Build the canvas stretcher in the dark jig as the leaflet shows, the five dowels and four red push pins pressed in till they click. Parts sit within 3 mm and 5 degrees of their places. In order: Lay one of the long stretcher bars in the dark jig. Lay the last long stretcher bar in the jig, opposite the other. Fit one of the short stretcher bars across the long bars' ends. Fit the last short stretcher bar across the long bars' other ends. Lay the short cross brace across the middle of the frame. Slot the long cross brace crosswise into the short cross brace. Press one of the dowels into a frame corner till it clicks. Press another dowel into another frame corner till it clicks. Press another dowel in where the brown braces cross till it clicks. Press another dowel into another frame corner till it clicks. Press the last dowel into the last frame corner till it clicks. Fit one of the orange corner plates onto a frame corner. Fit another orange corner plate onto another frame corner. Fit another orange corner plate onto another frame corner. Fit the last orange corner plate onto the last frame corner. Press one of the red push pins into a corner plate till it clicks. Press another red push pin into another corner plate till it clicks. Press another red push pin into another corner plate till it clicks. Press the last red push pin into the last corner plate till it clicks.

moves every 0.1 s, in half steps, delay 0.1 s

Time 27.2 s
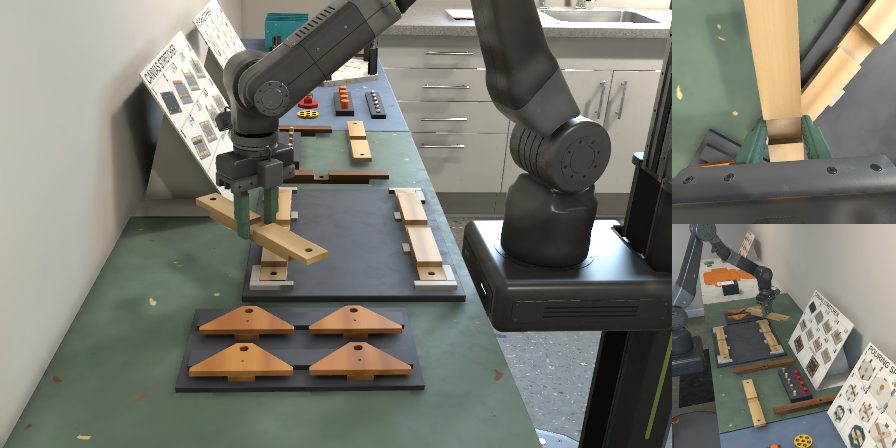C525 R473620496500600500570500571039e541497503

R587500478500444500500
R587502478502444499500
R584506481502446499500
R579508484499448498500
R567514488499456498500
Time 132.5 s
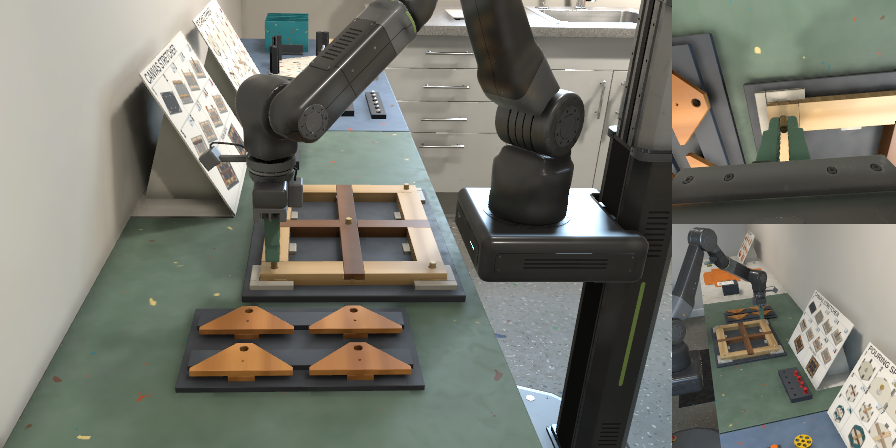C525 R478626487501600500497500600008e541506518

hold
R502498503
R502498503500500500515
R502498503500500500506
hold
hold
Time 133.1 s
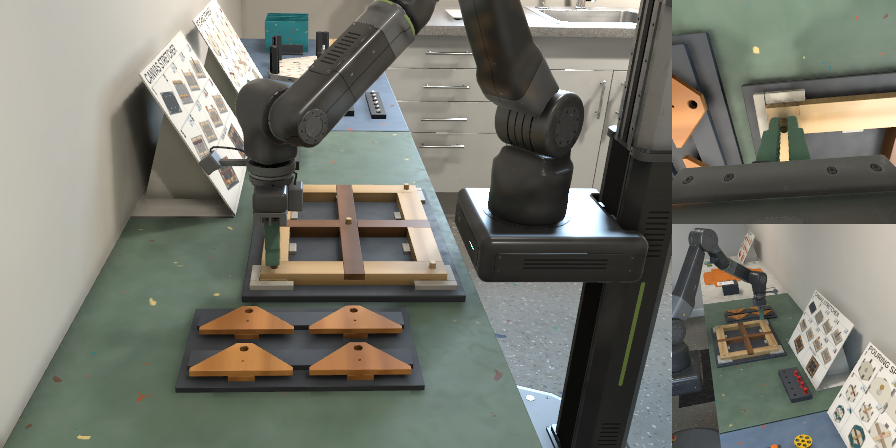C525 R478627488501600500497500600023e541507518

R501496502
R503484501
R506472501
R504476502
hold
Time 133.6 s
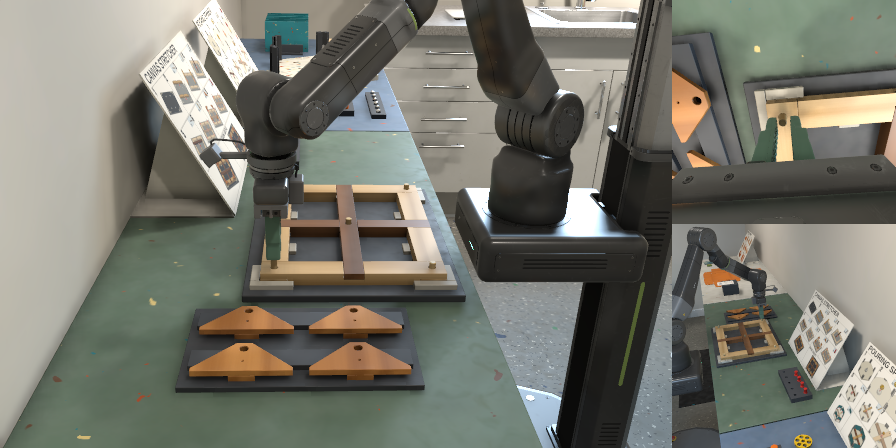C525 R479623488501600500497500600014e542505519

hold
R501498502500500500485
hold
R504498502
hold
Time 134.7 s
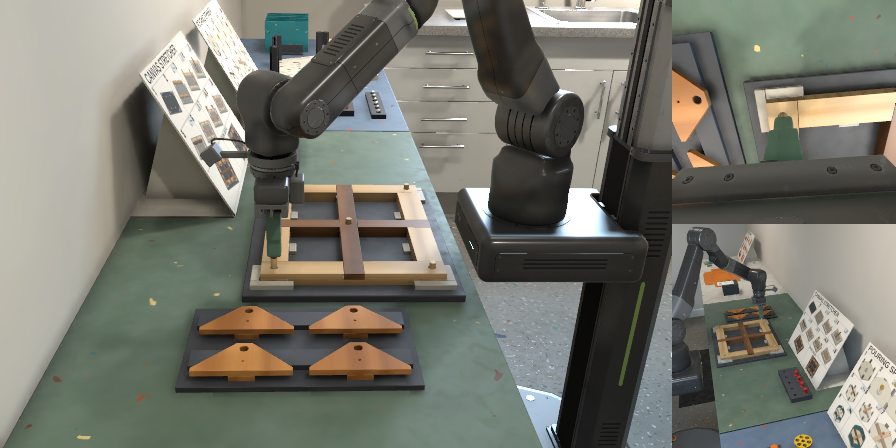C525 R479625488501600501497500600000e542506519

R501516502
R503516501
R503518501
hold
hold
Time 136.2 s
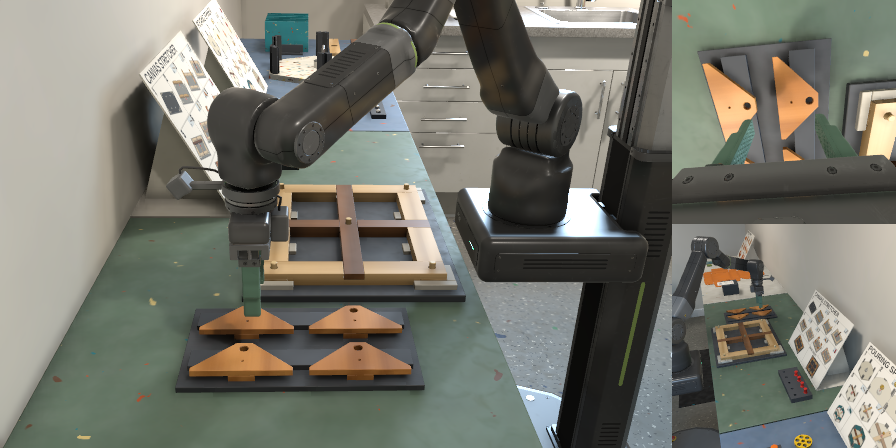C525 R475621447501600501497499600076e540519500

R495508433
R498512455
R501508477
hold
hold
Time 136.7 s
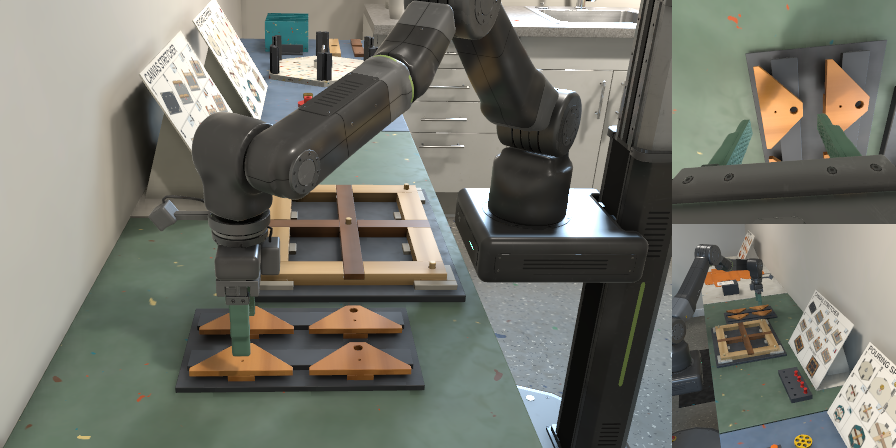C525 R473623433501600501497499600076e538530490

hold
R500516500
R499534496
R499538496
R500530500
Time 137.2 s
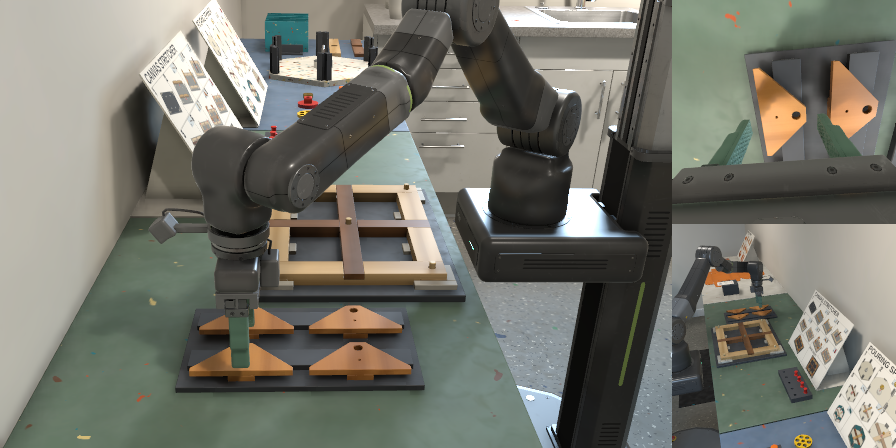C525 R473629432501600501497499600076e537533489

R499522503
R499516503498500501460
R499506503498500501460
R502500503500500500460
hold
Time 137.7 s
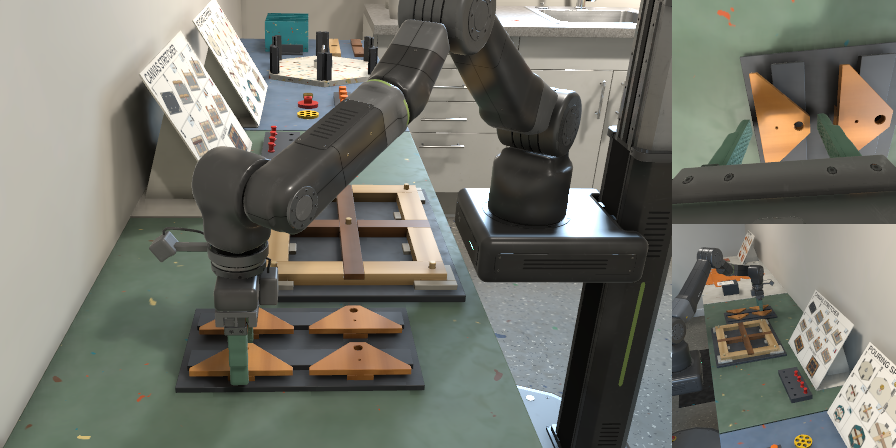C525 R473633433501600500497500600076e536535488

hold
R501498502500500500460
R501494502500500500490
R503466505500498500490
R504438509498494501490
R505430525498476501500
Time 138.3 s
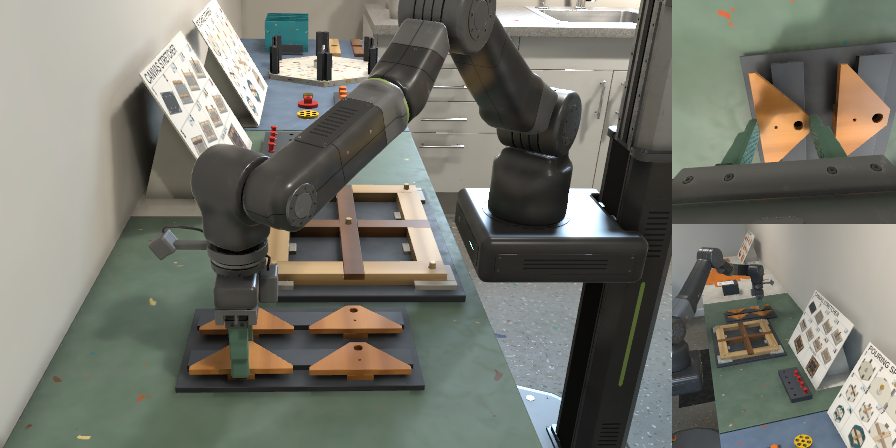C525 R473631433501600501496499600058e537534489

R507442541500456500500
R508462550502444499500
R509482552502440499500
R509496552500440500500
R509498552500442500500
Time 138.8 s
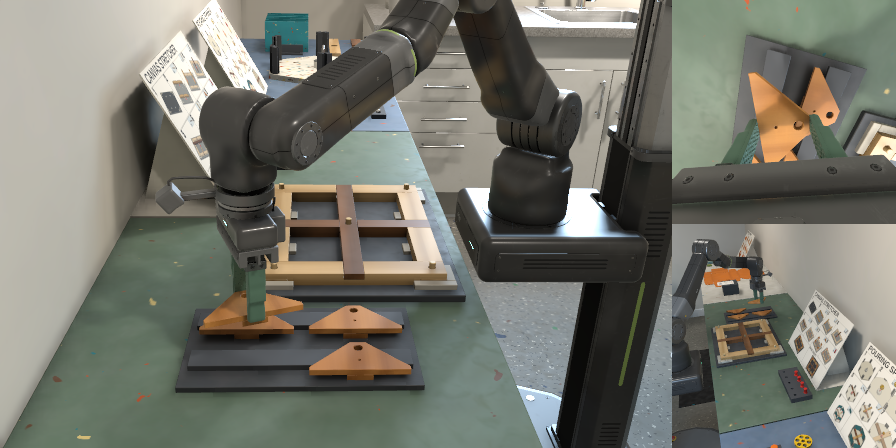C525 R475619444500600501453500588058e540520499

R509496552500442500500
R509496552500442500500
R509496552500440500500
R509498552500440500500
R509498552501440502500
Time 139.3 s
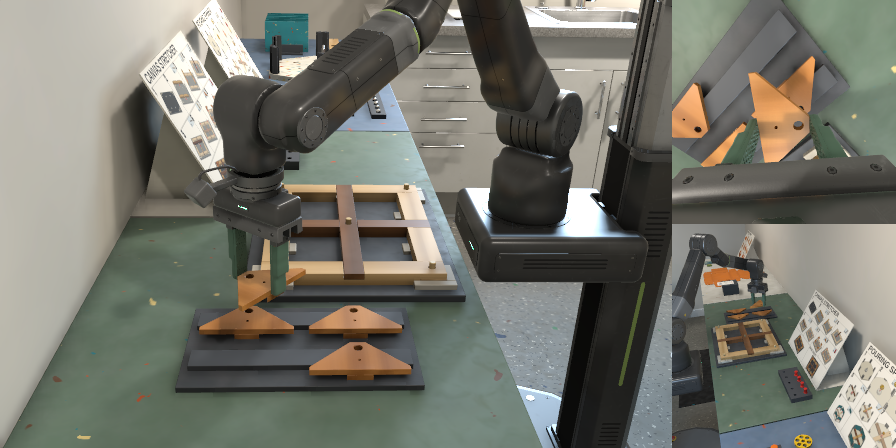C525 R477618458500600500414500551058e542513506

R510498554501442502500
R510496554502442499500
R508494553502442499500
R506496551500440500500
R508496553500440500500
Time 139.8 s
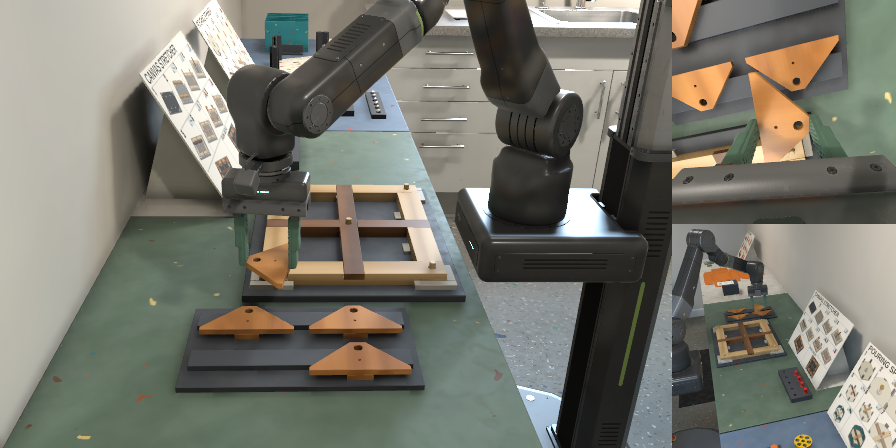C525 R479618472500600501400500499058e544507514

R509498555500440500500
R507500556500442500500
R508502550500444500500
R506504544500446500500
R506508537501454502500
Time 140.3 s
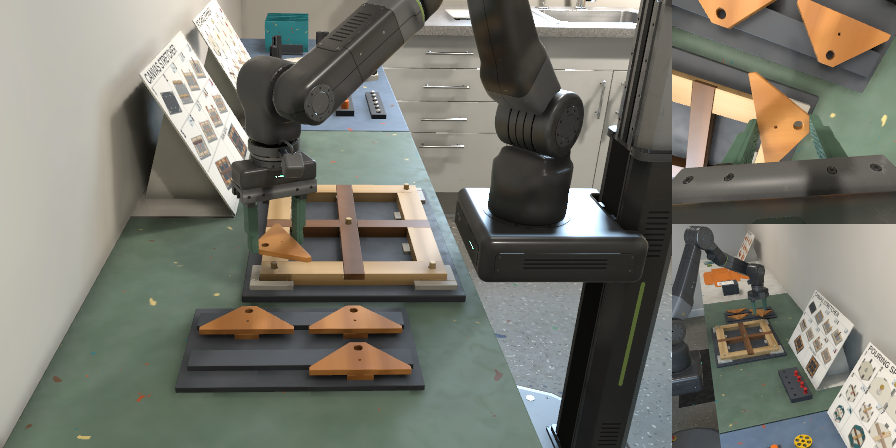C525 R480618484500600500412500452058e545504519

R506514530501464502500
R505516521500474500500
R503514515500484500500
R501508509
R502502503500498500500
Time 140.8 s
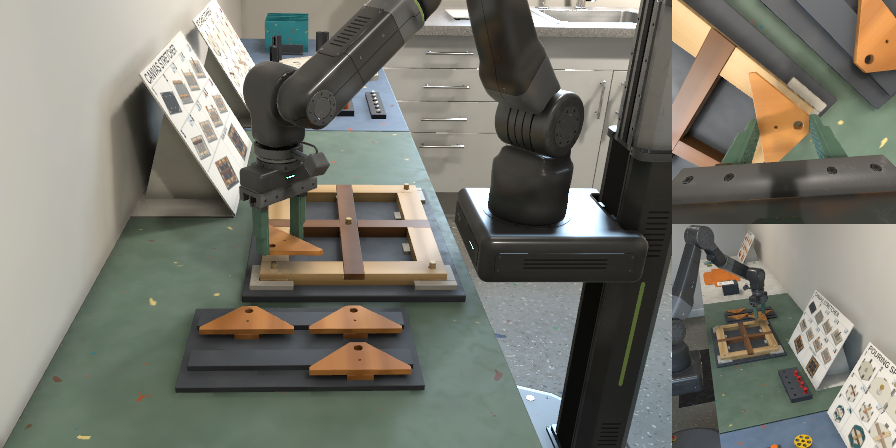C525 R481622491499600501431500428058e544503521

hold
hold
R505510504
R506520505500498500500
R505522504
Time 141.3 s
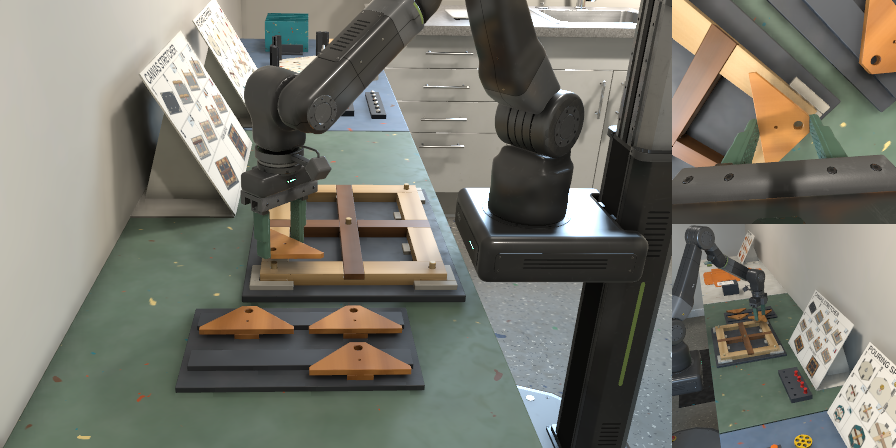C525 R481625492499600501432500427058e543504520

R501518502
R500516500
R503516501
hold
R501506502500500500500
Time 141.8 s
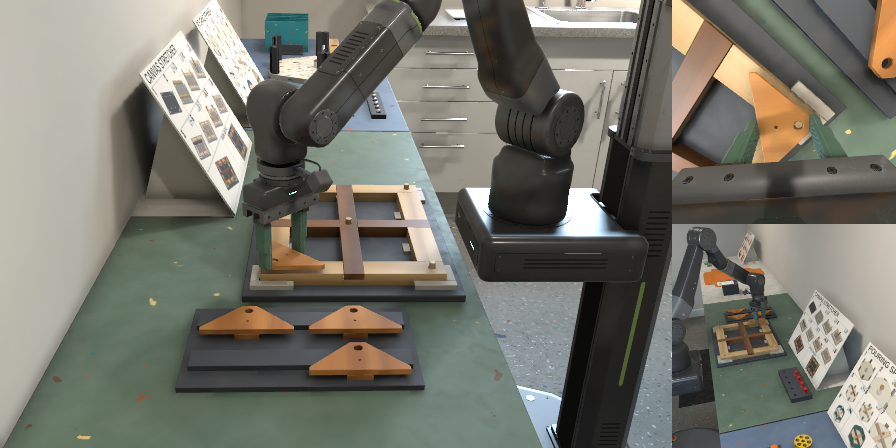C525 R481629491499600501432500427058e542506519

hold
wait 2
R502498503500500500514
R502498503500500500513
hold
hold
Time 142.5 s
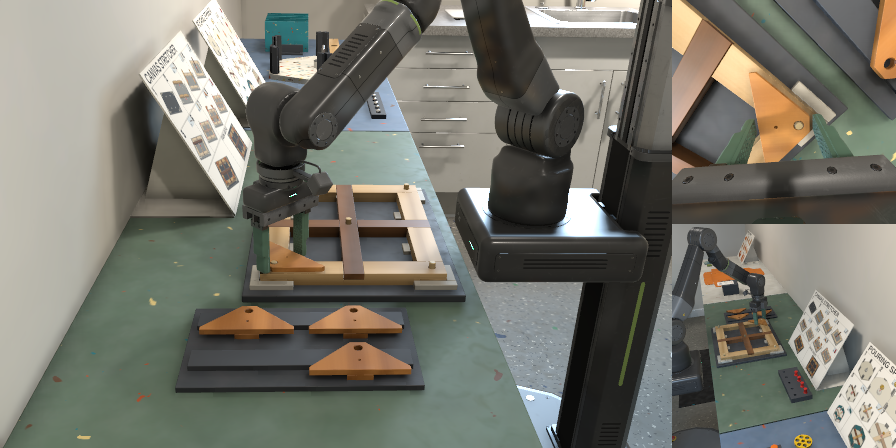C525 R481629491499600500432500427072e542506519

R502486496500498500500
R505464487500494500500
R517454464500486500500
R532464434500474500500
R545482410500464500506
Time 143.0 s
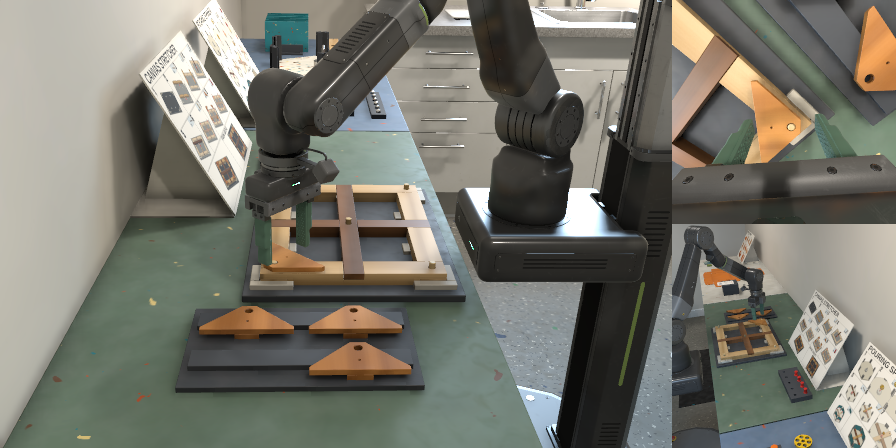C525 R484623486499600500438500422071e545504519

R551494401500460500500
R555498401500462500500
R554496402498462501500
R552498403497462499500
R550500404499460498500
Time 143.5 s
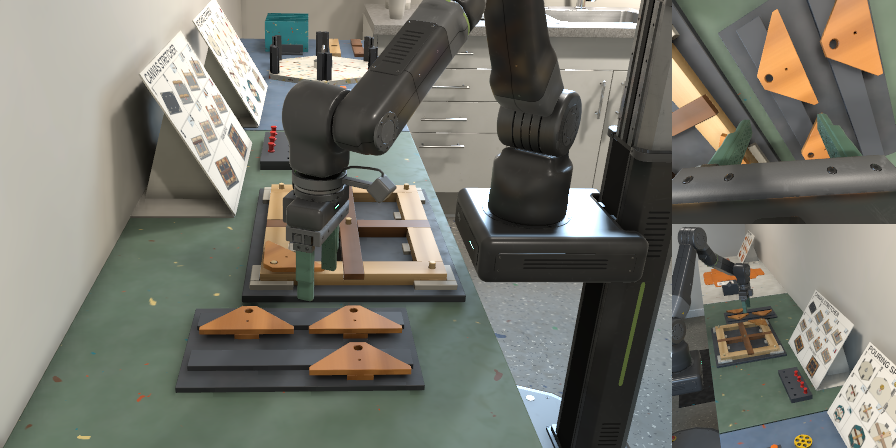C525 R498621457499600500472500404077e554507506

R548502408500462500500
R547500416500466500500
R540502431497472499500
R529510453497480499500
R516510474500488500500
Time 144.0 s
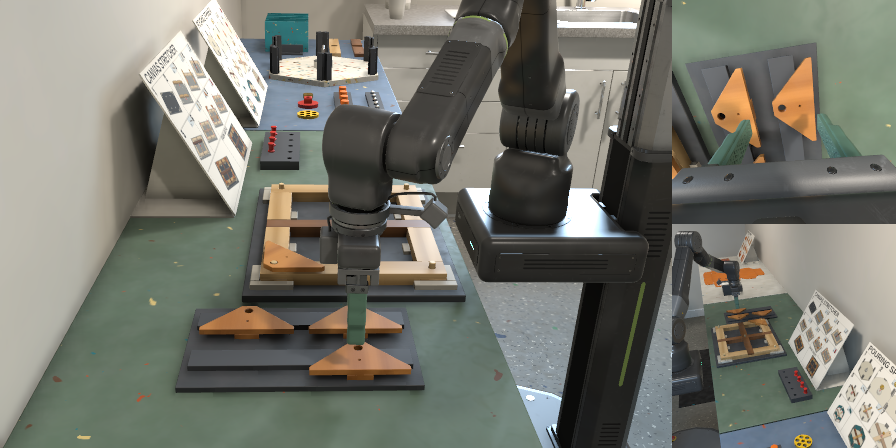C525 R508623436499600500501500400077e558513495

R508506490
hold
hold
hold
R498512504
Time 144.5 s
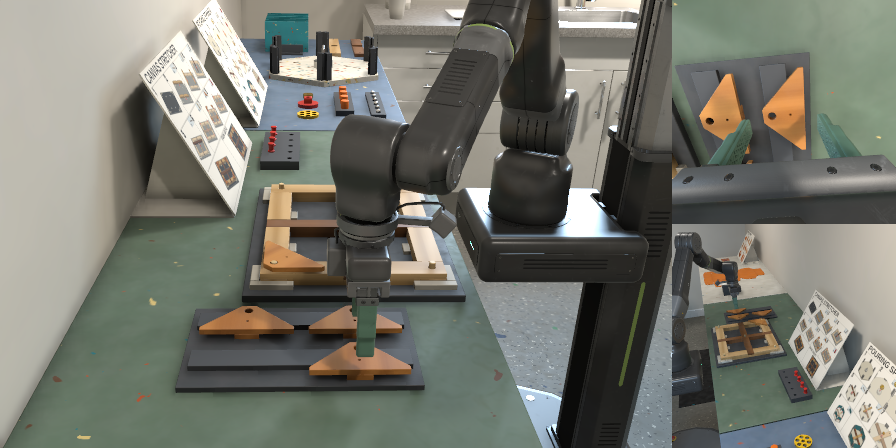C525 R509624435499600500503500400077e559514494

R496528505
R496536505
R498534501
R500524500
R501514502498498501460
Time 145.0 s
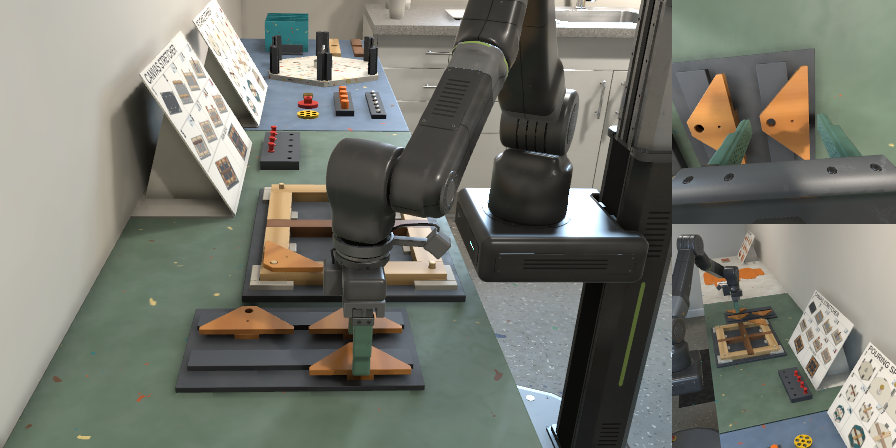C525 R508632435499600500503500400077e557517491

R502506503498498501460
R502500503500500500460
R501498502500500500460
R501500502500500500490
R501498502500500500490
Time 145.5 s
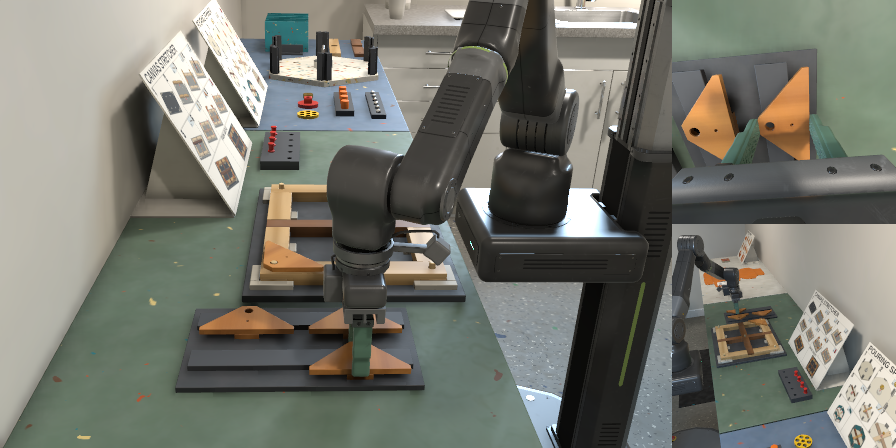C525 R508633435499600500504500400058e556517491

R502494503500500500490
R502468503500502500500
R503442508500506500500
R510434522500526500500
R520444540500546500500
R524462549500556500500
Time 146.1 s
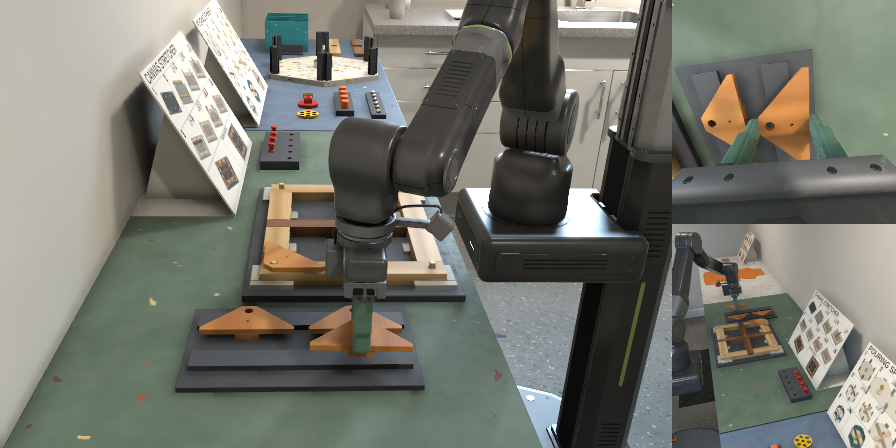C525 R510622438499600500490500400058e560510498

R524480552500558500500
R524492552500558500500
R525496551500560500500
R525498551500560500500
R525498551500558500500
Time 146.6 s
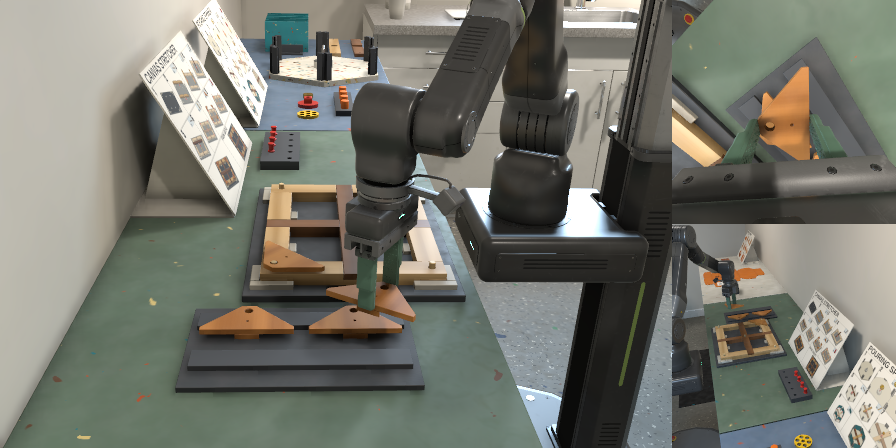C525 R516618450499600500445499417058e564503506

R524500549500558500500
R523500550499560498500
R524500552499560498500
R525498553500560500500
R525500553502560499500
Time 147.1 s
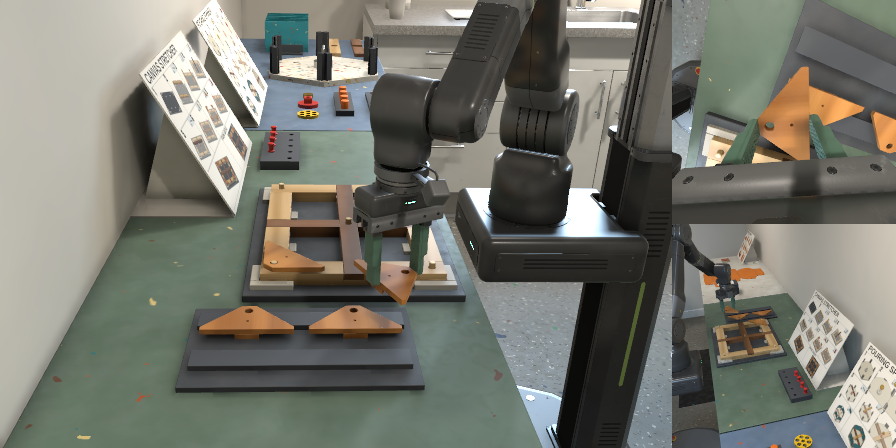C525 R523618464499600500407499463058e569496516

R525500553502558499500
R523498555500558500500
R522498556500560500500
R522498553500560500500
R522498553500558500500
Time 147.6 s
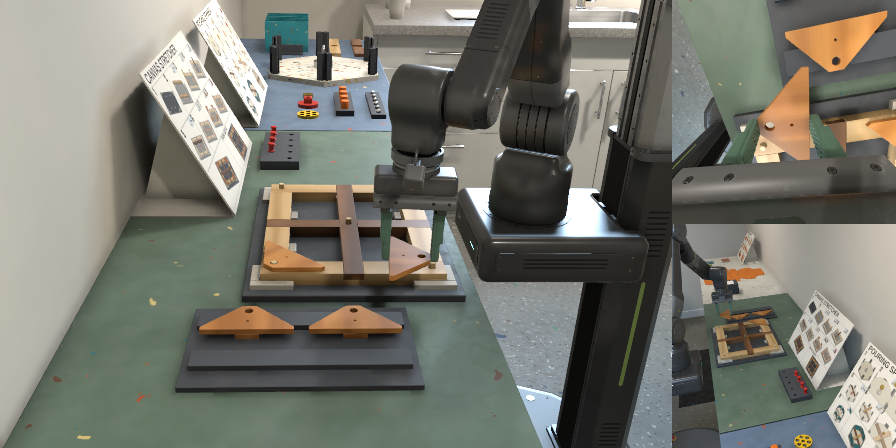C525 R529618477500600500401500512058e572492523

R524500552500556500500
R523504550500554500500
R520508542500546500500
R514512534502538499500
R510516525502526499500
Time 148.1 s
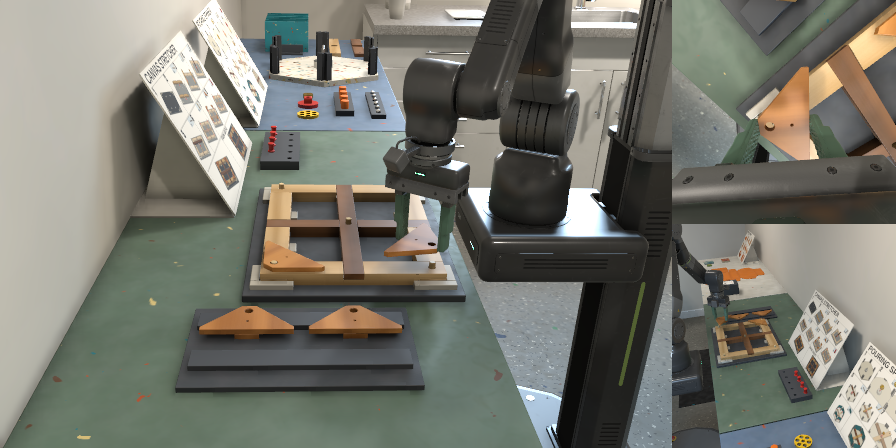C525 R534619489500600500419499558058e576489530

R507516517500516500500
R504510509
hold
hold
hold
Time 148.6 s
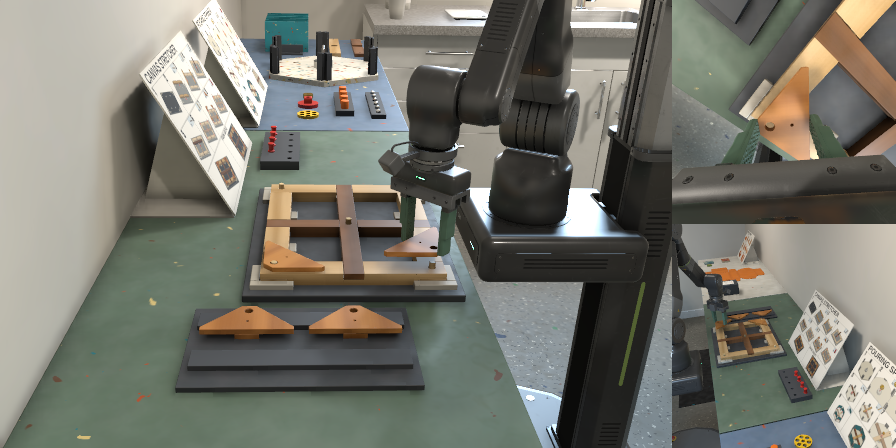C525 R536622493500600501427499569058e575489530

hold
hold
R498500501
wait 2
R501500502
hold
R501502502
R500508500
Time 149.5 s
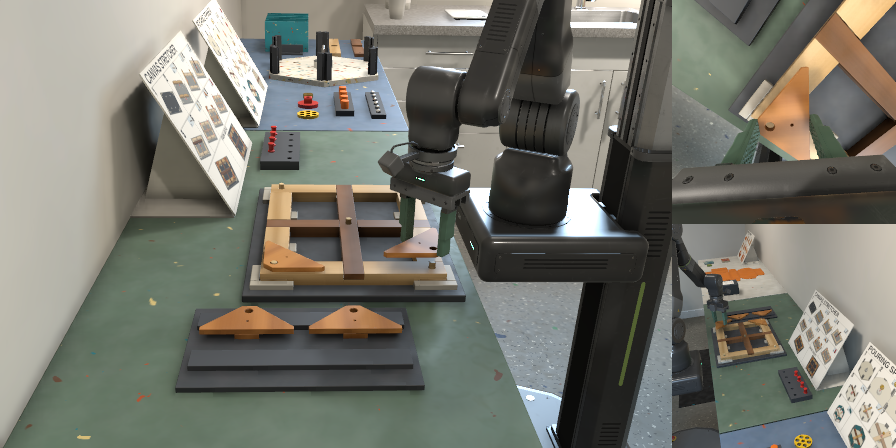C525 R536623492500600501427499569058e575489530

R499518498
R499522498
R500520500
R501516502
R501514502
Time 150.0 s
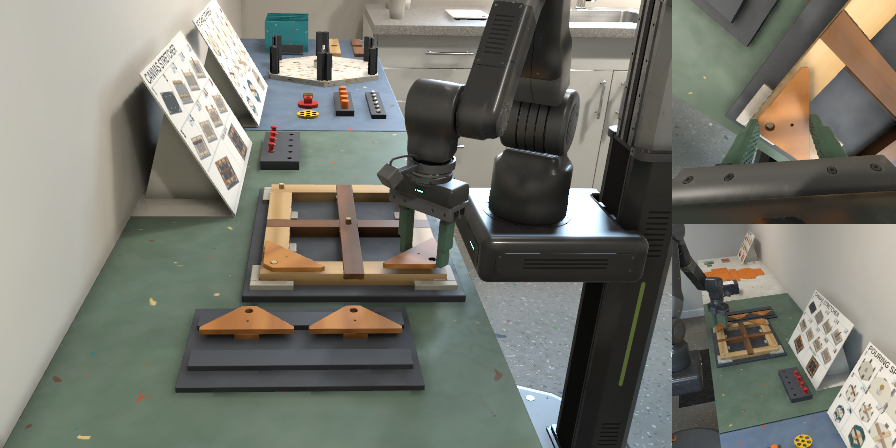C525 R536628492500600501427499569058e573491526

hold
R501502502
hold
hold
R501500502
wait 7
R501500502500500500514
R501500502500500500513
hold
hold
hold
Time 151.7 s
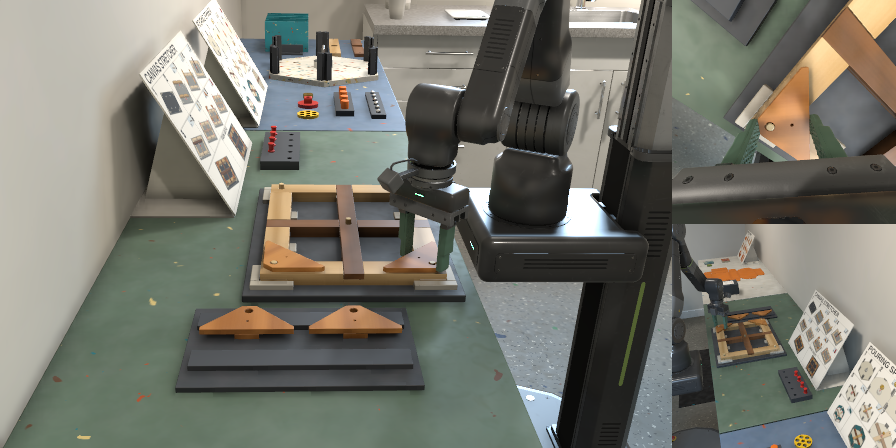C525 R536629492500600501427499569058e572491524

hold
R498494501
R494474495500506500500
R483460483500514500500
R465464461500528500500
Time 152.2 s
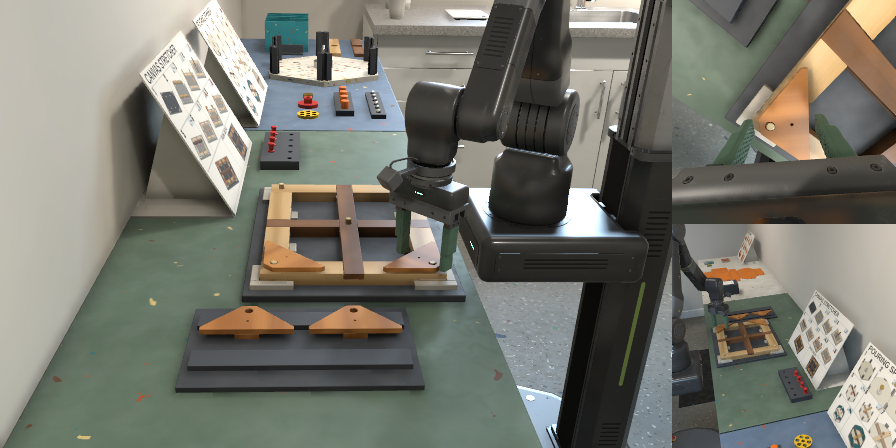C525 R535625491500600501429499571071e574490527

R451478439500540500506
R442490426500548500500
R439494423498550501500
R439496423498550501500
R443498425498548501500
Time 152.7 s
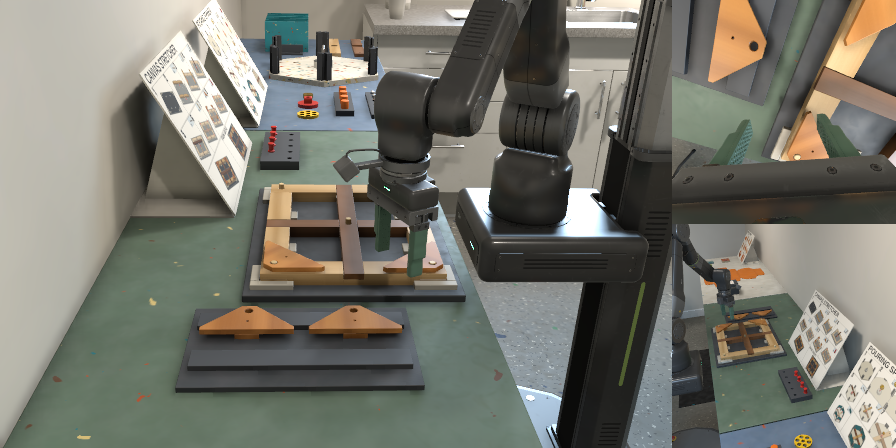C525 R521621473500600501462499593077e566496517

R449502433500544500500
R455504446500536500500
R467508460498526501500
R479510470498518501500
R493506486498510501500
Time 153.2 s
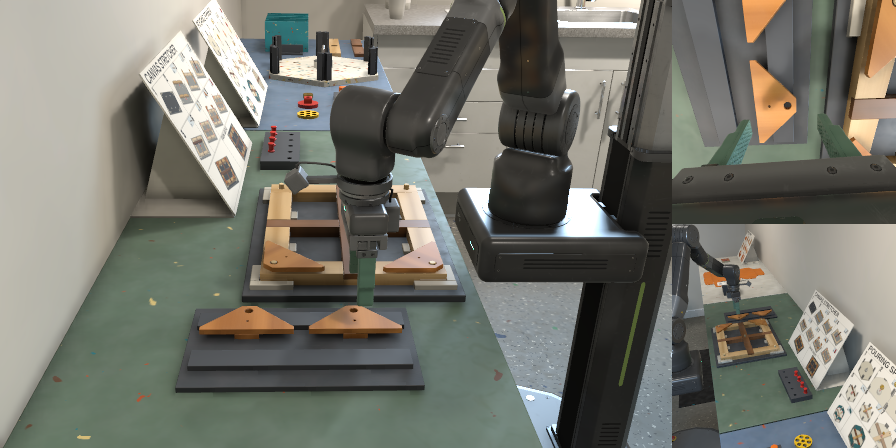C525 R509622458501600501495499600077e559504507

hold
R501498502
hold
R501502502
R501516504
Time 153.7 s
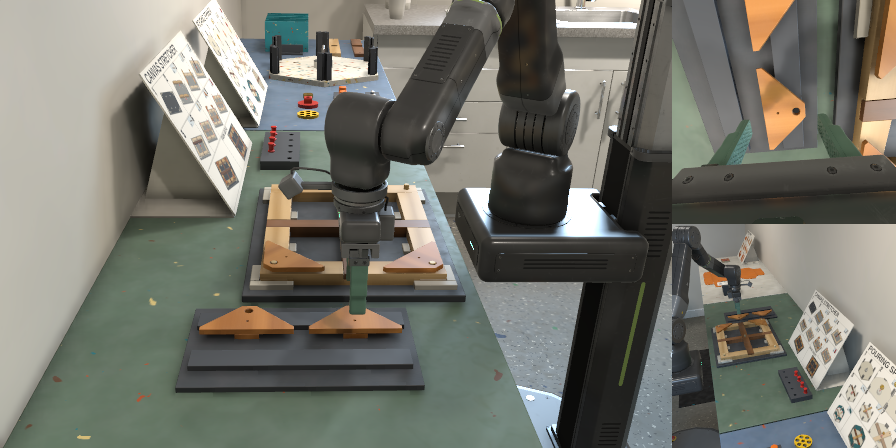C525 R508623456500600500498500600077e559504506

R499530506
R497536507
R499532506
R499524503
R501516502
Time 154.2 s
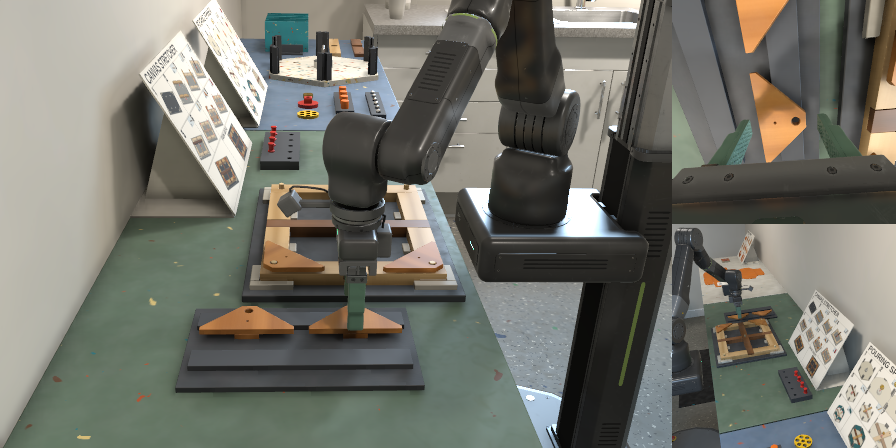C525 R508631457500600500497500600077e556508503

hold
R504500502
R503498501500498500460
R501498502500498500460
R499498503500500500460
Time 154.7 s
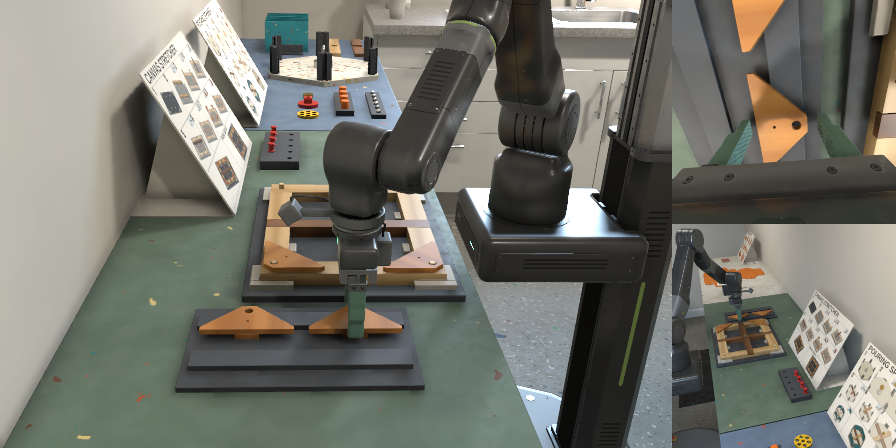C525 R508633457500600501497499600077e556508502

hold
R501500502500500500460
R501500502500500500490
R503498501499500498490
R504480502499500498490
R505452504
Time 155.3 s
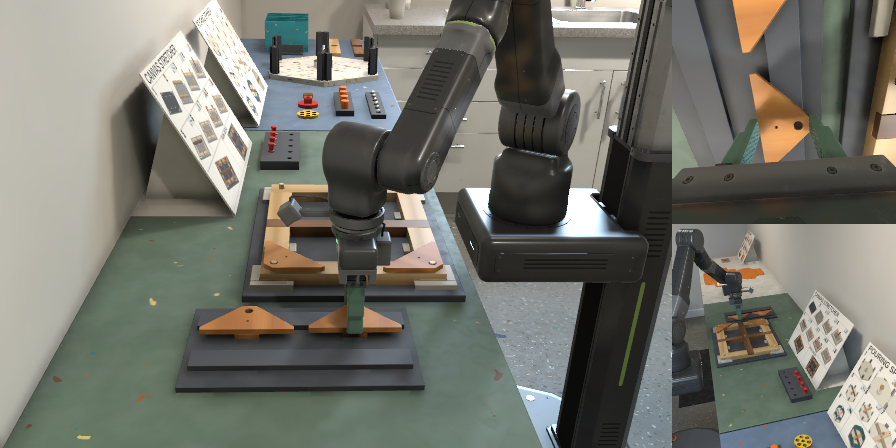C525 R508632457501600500497500600058e556508503

R510434525498506501500
R517434556500514500500
R520452586500518500500
R522476602500520500500
R524494608500522500500
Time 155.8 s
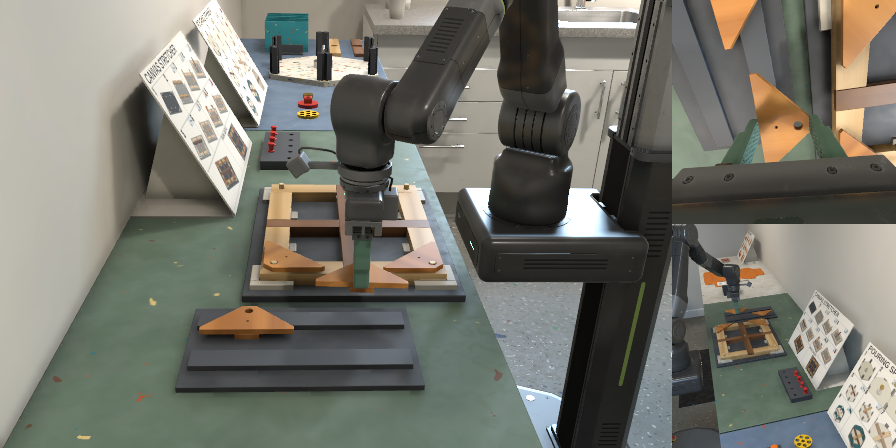C525 R511619467501600500505500600058e562498515

R525500609502522499500
R523498611503522501500
R524496612501524502500
R527496613500524500500
R529498612502522499500
